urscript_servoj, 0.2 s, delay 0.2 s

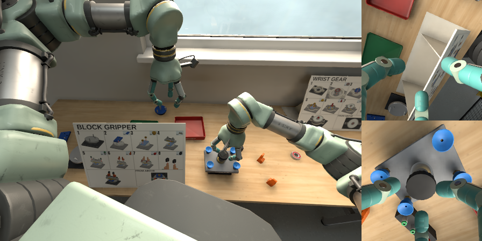R joints 70 19 -79 105 -150 124 173, 439 -33 996, -1 -1 -100, 67 74 -1, 45, tips 0 -37 145, 24 13 144, -24 13 144. L joints 115 44 -101 113 -106 108 -74, 438 208 1196, 0 0 -100, -29 -96 0, 48, tips 0 35 147, 27 -15 147, -27 -15 147. Torso joints 489. Base. Head 21 49. Camera 100 32 1522, 61 24 -75, 36 -93 0
servoj([1.2240, 0.3248, -1.3732, 1.8413, -2.6160, 2.1566, 3.0179]) # right
rq_move(175) # right
set_thumb([0.000, -0.037, 0.145]) # right
set_index([0.024, 0.013, 0.144]) # right
set_middle([-0.024, 0.013, 0.144]) # right
servoj([2.0106, 0.7711, -1.7634, 1.9773, -1.8475, 1.8925, -1.3003]) # left
rq_move(169) # left
set_thumb([0.000, 0.035, 0.147]) # left
set_index([0.027, -0.015, 0.147]) # left
set_middle([-0.027, -0.015, 0.147]) # left
set_torso([0.489])
set_base([0.000, 0.000, 0.0000])
set_head([0.3687, 0.8491])

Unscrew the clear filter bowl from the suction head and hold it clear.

servoj([1.1612, 0.3147, -1.3821, 1.8118, -2.6694, 2.1228, 3.0175]) # right
rq_move(149) # right
set_thumb([0.000, -0.038, 0.147]) # right
set_index([0.033, 0.019, 0.147]) # right
set_middle([-0.033, 0.019, 0.147]) # right
servoj([2.0102, 0.7725, -1.7652, 1.9795, -1.8491, 1.8927, -1.2985]) # left
rq_move(195) # left
set_thumb([0.000, 0.030, 0.147]) # left
set_index([0.026, -0.015, 0.146]) # left
set_middle([-0.026, -0.015, 0.146]) # left
set_torso([0.490])
set_base([0.000, 0.000, -0.0001])
